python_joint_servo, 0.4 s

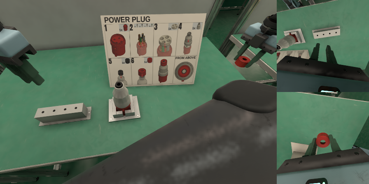R joints 117 105 -79 109 93 -101 -85, 309 -589 150, 1 -1 -100, -100 1 -1, 40. L joints 130 28 -84 96 104 -101 28, 490 110 230, 0 0 -100, 67 74 0, 22. Torso joints 410. Camera 176 -35 456, 52 -28 -81, -48 -88 0
right.servo_j([2.039, 1.831, -1.378, 1.901, 1.629, -1.757, -1.487])
right.gripper.move(0.040)
left.servo_j([2.277, 0.490, -1.461, 1.677, 1.814, -1.766, 0.493])
left.gripper.move(0.022)
torso.move(0.410)

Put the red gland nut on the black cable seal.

right.servo_j([2.029, 1.721, -1.301, 2.071, 1.703, -1.803, -1.483])
right.gripper.move(0.035)
